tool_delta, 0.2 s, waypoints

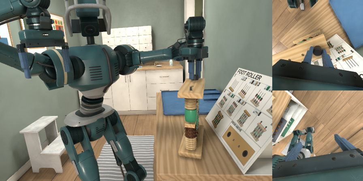R -276 62 563, 0 100 0, -67 0 -74, 110. L 242 148 770, 0 100 0, 84 0 54, 29. Base. Camera 408, -2 25 97, 100 7 0

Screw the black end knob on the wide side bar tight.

L500500500500500500516
